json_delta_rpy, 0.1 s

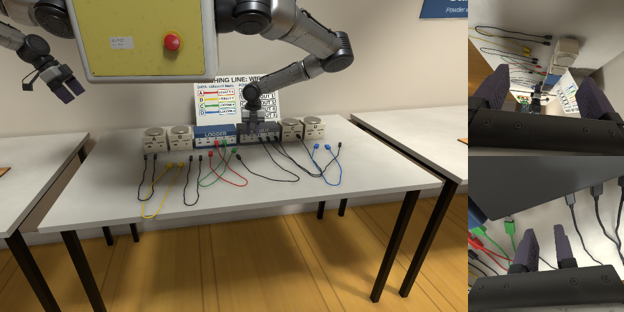R 357 -261 827, 0 0 -100, 2 -100 0, 25. L 223 384 1029, 8 -46 -88, 99 17 0, 94. Base. Camera -706 -210 1270, 88 3 -47, 2 -100 -2

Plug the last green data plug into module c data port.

{"right": {"position": {"x": -6.8, "y": 16.0, "z": -0.4}, "rotation": {"roll": 0.0, "pitch": 0.0, "yaw": -3.2}}}
